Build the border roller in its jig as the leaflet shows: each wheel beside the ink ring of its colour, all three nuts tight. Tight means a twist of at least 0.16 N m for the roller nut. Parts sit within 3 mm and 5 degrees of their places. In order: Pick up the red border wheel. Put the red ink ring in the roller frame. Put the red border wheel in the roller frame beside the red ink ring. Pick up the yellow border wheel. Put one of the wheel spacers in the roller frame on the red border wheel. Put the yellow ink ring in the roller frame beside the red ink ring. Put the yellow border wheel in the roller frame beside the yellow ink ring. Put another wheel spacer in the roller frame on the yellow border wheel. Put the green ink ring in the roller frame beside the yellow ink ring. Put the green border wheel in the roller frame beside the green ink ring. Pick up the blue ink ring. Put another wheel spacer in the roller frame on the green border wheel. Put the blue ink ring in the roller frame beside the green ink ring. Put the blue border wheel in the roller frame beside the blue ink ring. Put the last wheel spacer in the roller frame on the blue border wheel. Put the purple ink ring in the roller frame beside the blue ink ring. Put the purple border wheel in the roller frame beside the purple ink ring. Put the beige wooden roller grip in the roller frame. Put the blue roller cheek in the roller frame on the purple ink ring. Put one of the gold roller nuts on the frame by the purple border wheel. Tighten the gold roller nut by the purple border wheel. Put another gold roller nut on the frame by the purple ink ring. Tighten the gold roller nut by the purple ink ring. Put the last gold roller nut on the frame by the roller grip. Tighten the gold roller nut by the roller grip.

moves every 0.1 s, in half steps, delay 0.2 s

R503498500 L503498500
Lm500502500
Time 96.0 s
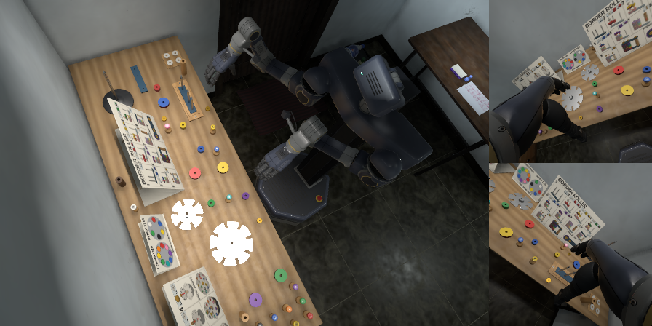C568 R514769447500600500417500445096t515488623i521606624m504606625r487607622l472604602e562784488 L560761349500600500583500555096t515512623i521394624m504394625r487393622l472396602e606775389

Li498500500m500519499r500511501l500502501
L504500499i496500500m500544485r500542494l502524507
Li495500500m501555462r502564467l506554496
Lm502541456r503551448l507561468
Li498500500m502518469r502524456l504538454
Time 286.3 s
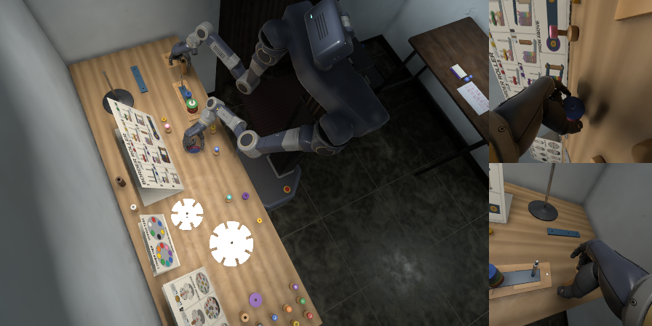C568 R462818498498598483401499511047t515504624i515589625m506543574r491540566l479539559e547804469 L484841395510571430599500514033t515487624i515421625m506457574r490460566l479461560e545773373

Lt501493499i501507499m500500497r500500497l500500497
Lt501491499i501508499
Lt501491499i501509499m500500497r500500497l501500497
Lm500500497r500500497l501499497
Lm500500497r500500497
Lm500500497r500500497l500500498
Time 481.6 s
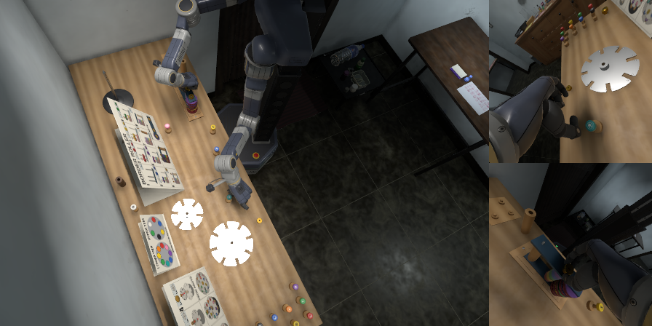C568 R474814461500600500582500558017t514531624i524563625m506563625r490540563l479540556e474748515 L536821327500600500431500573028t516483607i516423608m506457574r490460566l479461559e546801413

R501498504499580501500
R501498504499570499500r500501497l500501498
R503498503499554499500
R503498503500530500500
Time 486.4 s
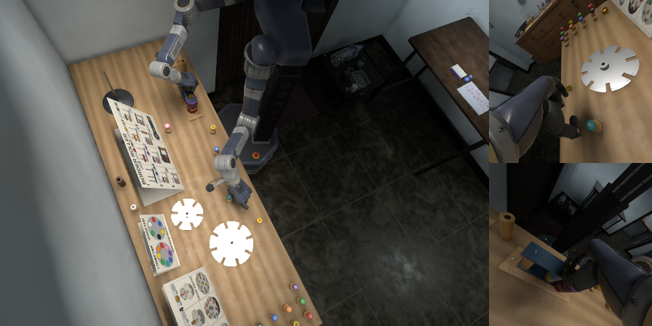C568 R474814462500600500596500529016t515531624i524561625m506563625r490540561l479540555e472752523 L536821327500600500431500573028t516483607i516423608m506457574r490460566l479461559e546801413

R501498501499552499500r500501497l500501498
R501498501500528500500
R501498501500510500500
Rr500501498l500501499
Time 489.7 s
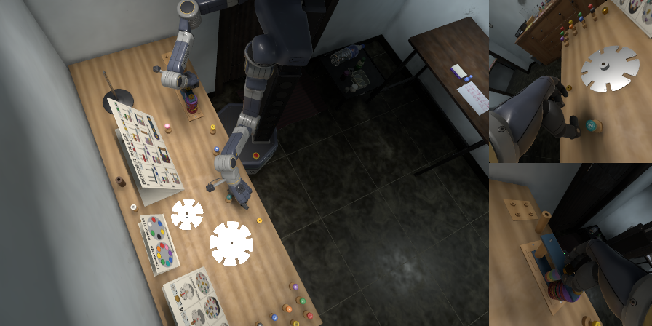C568 R474814461500600500560500580019t515530624i524564626m507564625r490540566l479539559e476747509 L536821327500600500431500573028t516483607i516423608m506457574r490460566l479461559e546801413

R503498503497584500500m500495498r500500497l501501498e479520560
R500498503500584500500l501501498
R501498501500580500500r500500497l500500498
R503498503500570500500t501510497i499494498m500495498l500500498e492522568
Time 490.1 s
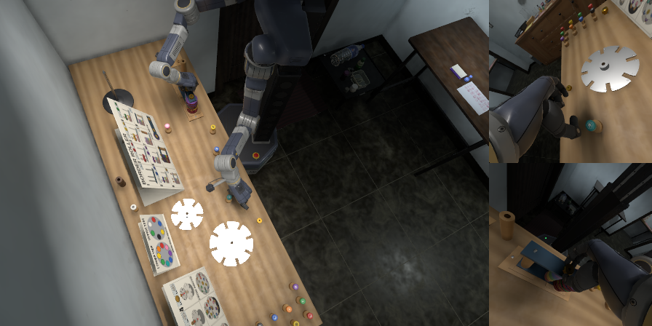C568 R474814461500600500596501529018t515531624i524563625m506563625r491540562l479540555e472752523 L536821327500600500431500573028t516483607i516423608m506457574r490460566l479461559e546801413

R503498503499554499500r500500497l500500498
R503498503499530499500l500500498
R501498501t502511497i498493498m500494498r499501498l500501498
hold
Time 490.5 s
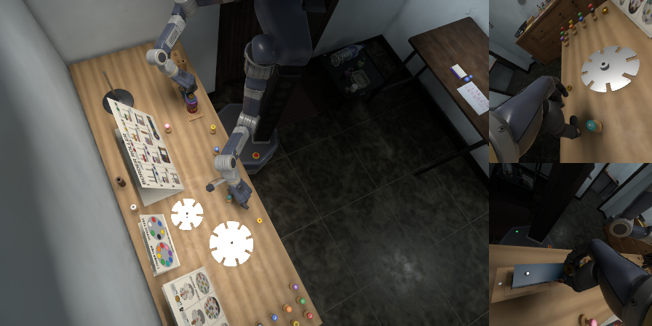C568 R474814462500600500598500481018t515531624i524563625m506563625r491540559l479540553e471756534 L536821327500600500431500573028t516483607i516423608m506457574r490460566l479461559e546801413

hold
R501498501500498500500t501508498i499495499m500496499r500501499
R501498501500492500500t500503500i500498500m500499500r501500500
R501490501499478501500t500499500i500501500m500501500
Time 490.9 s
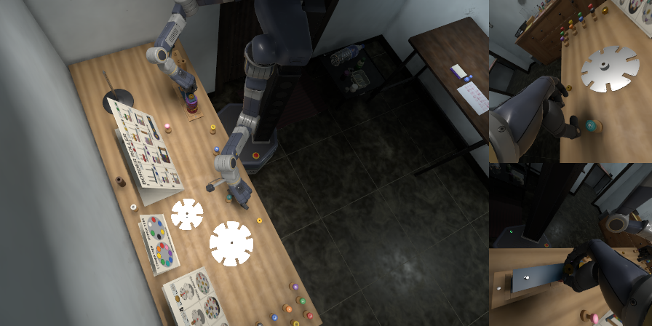C568 R474814461500600500598500480018t515531624i524563625m506563625r490541557l479541551e471756534 L536821327500600500431500573028t516483607i516423608m506457574r490460566l479461559e546801413

R501482501499460501500t499498500i500502500m500502500r500499501e497474462
R501484501501438501500t500496499i500503499m500503499e504468439
R501492501501422501500t500496500i500503500m500504500e512470424
R503496503501416501500i500503500m500504500l500499501e516472423
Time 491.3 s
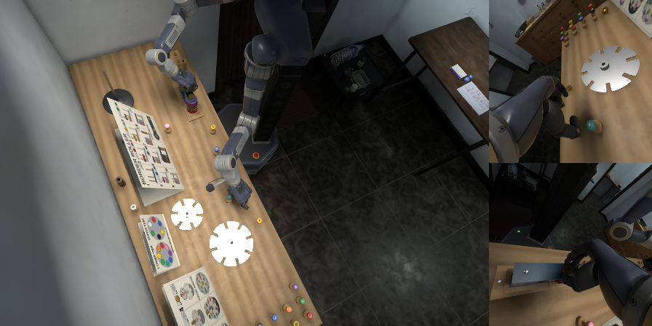C568 R474812461500600499600500504021t515529624i524566626m506565625r491540557l479541551e471752526 L536821327500600500431500573028t516483607i516423608m507457574r490460566l479461559e546801413

R503498503500414500500t500498500m500503500r500500502
R504500502500414500500t500498501m500502500r500501505l500499505
R504504502501416501500i500501500r500500505l500499504
R501510501501428501500r500499503e514484465
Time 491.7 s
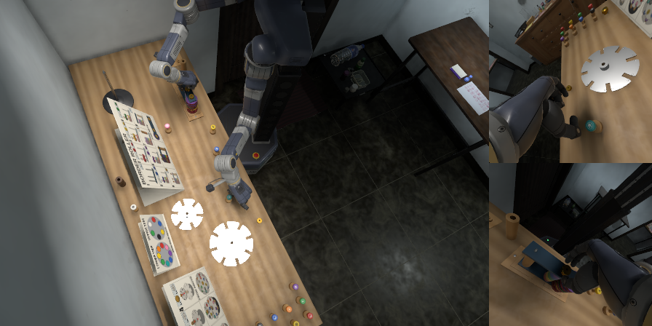C568 R474811461500600499577500564029t515526624i524569625m506569625r490540559l478540552e475747512 L536821327500600500431500573028t516483607i516423608m506457574r490460566l479461559e546801414

R501516501500444500500t500499500r500500502l500500502e509488478
R504510502500470500500r500500502
R503502503l500500502
Rr500500502
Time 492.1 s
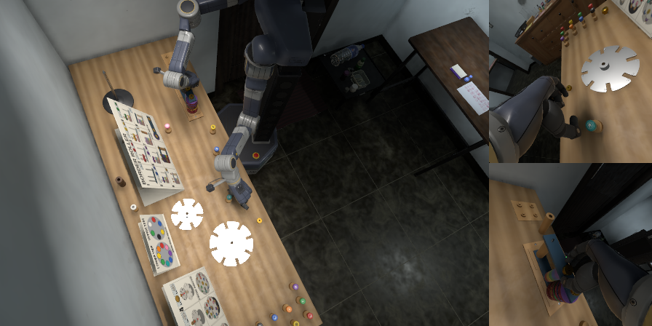C568 R474814461500600500538500593031t515524625i524570625m506570625r491540563l478539557e477745507 L536821327500600500431500573028t516483607i516423608m506457574r490460566l479461559e546801413

R503500503500500500500l500500502
Rl501500502
hold
R501498501
hold
Rt500505500i500495500m500495500
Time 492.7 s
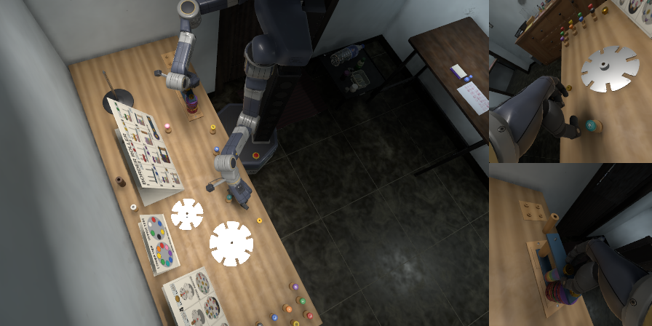C568 R474814461500600500536500593031t515523624i524570625m506570625r491540566l479539560e477745507 L536821327500600500431500573028t516483607i516423608m506457574r490460566l479461559e546801413

R503498503499504501500
R503498503499506501500t500505500i500494500m500495500
R503498503500506500500t500505500i500494500m500495500
R503500503500506500500t500504500i500494500m500495500
R501500501500504500500t500502500i500496500m500500499
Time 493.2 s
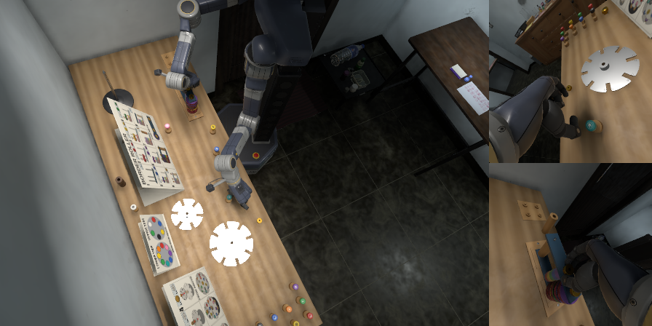C568 R474814461500600500538501592022t515528624i524565626m506565625r491540566l479539560e477745507 L536821327500600500431500573028t516483607i516423608m506457574r490460566l479461559e546801413

R501500501500512500500t500505499i499497499m500498499l500500499
R501500501500530500500t501510497i498495498m500495498r500500498l500500497
R503500503500550500500t501512496i498494497m500493497r500500497
R503500503499568499500t501509497i499495498m500494498e490516528
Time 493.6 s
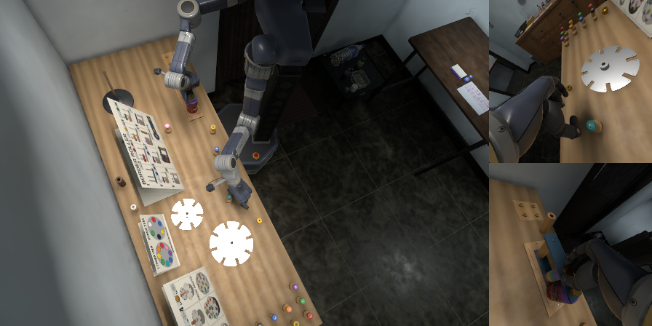C568 R474814461500600500547500588018t515530625i524562626m506564625r491540566l479539559e477746508 L536821327500600500431500573028t516483607i516423608m506457574r490460566l479461559e546801413

R501500501499580499500r500500497l501500498
R501498501499584501500t501508498r500500497l501501498e481516550
R501498501499584501500l501501498
R501498501500584500500t501509498m499494498r499500497l500500498
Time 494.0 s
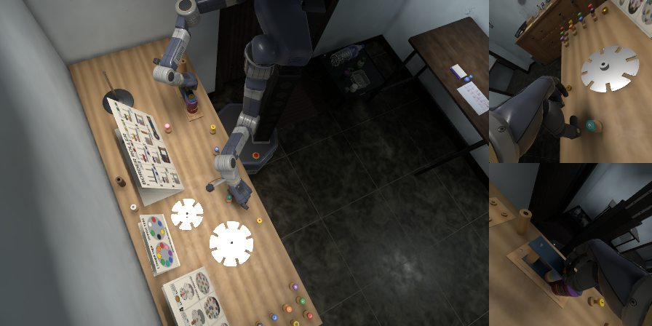C568 R474814462500600500586500551017t515531624i524562625m507564625r491540562l479539556e473750517 L536821327500600500431500573028t516483607i516423608m506457574r490460566l479461559e546801413

R501498501499576499500l500500498e489522570
R501498501499562499500t501508498r500501497l500500498
R504498502500542500500i499496499m500495498r500501498l500501498
hold
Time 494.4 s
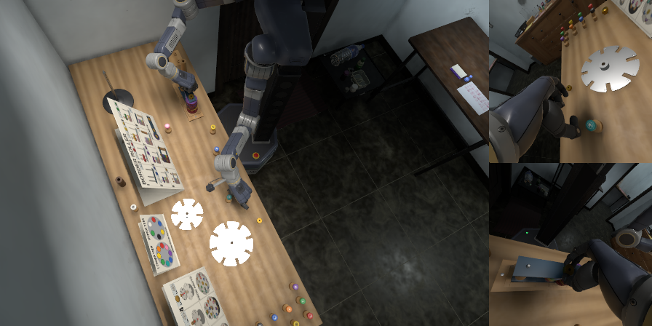C568 R474814462500600500600500499017t515531624i524562625m506563625r490540559l479540554e471754529 L536821327500600500431500573028t516483607i516423608m506457574r490460566l479461559e546801413

Rr499501499l500501499
Rt501509497l500501499
R501498501t501511497i499495498m500494498r500501499
Rt500506499i499497499m500497499
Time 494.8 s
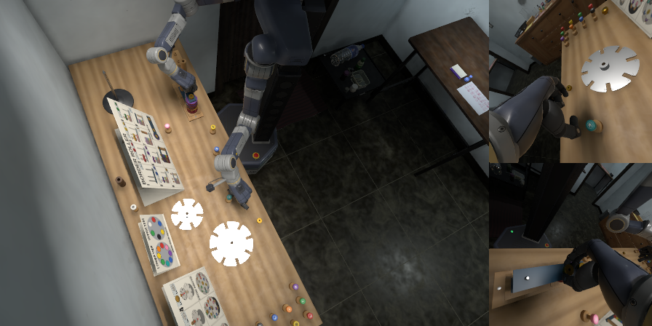C568 R474814462500600500598500480017t516530624i524562625m506563625r490541557l478541552e471756534 L536821327500600500431500573028t516483607i516423608m506457574r490460566l479461559e546801413

R501498501500498500500t500500501i500501500m499500500r500499500l500499501
R501494501500486500500t500498500i500502500m500502500r500499501
R501486501499470501500t500497500i500503500m500503500
R503484500500450500500t500496500i500503500m500504500
R503488503500428500500t500495500i500506500m500505500r500500502l501500501e506468429
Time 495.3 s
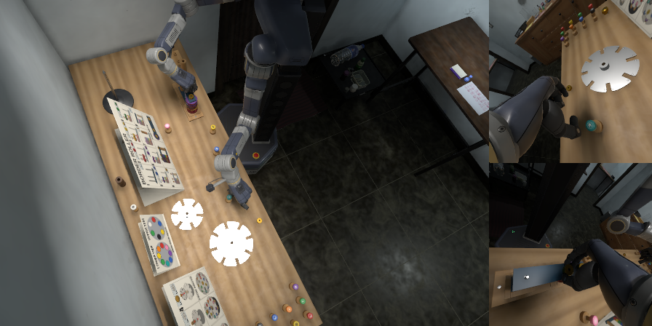C568 R474814462500600500599500485020t516529625i524563625m506564626r490540557l478541552e471755533 L536821327500600500431500573028t516483607i516423608m506457574r490460566l479461559e546801413

R503494503501416501500e513466426
R501496501501414501500r500500504l501497503
R503500503501414501500r500500504l501497503
R503502503500414500500l500499505e519480450
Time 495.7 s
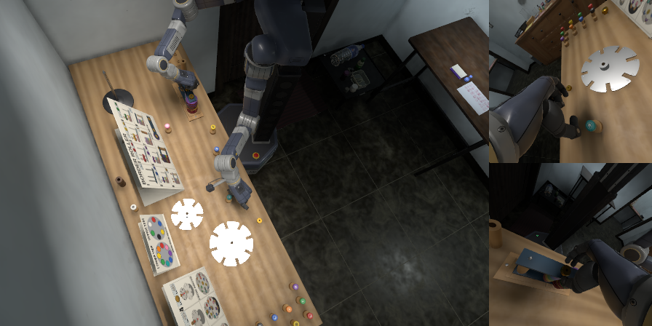C568 R474811461500600500590500543031t515524625i524570625m506570625r490540559l479541553e473748516 L536821327500600500431500573028t516483607i516423608m506457574r490460566l479461559e546801413

R503506503500422500500r500500502
R503514503501436501500r500500502l500501503
R504516502500456500500r500500502
Rr500500502
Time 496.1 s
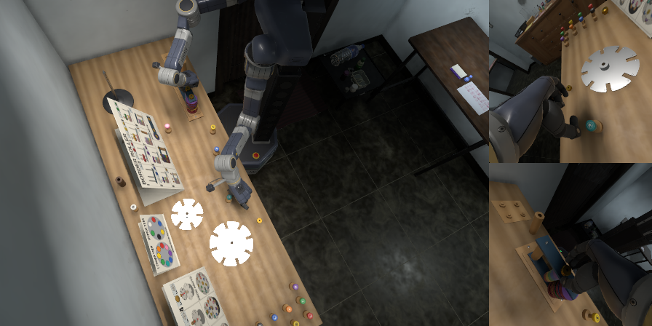C568 R474812461500600500549500587032t515523625i524570625m506570625r490540563l479539558e477746508 L536821327500600500431500573028t516483607i516423608m506457574r490460566l479461559e546801414

Rr500500502
hold
hold
Rt500505500i500495500m500495500
R501498501499504501500
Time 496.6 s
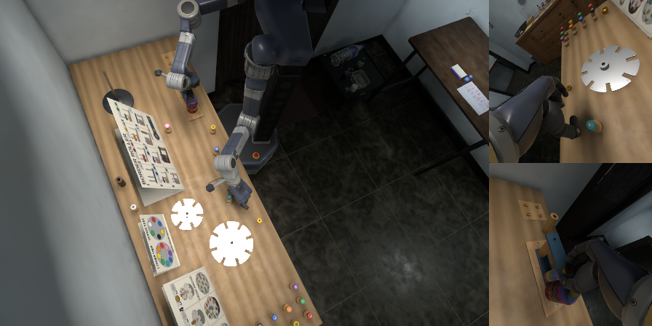C568 R474814461500600500537500593032t515523625i524570625m506570625r490540566l479539559e477746507 L536821327500600500431500573028t516483607i516423608m506457574r490460566l479461559e546801414

R501498501499506501500t500505500i500495500m500495500
R500500503500506500500t500505500i500495500m500495500
R501500504500506500500t499504500i500495500m500495500
R503500503500508500500t499504500i499494500m501500500
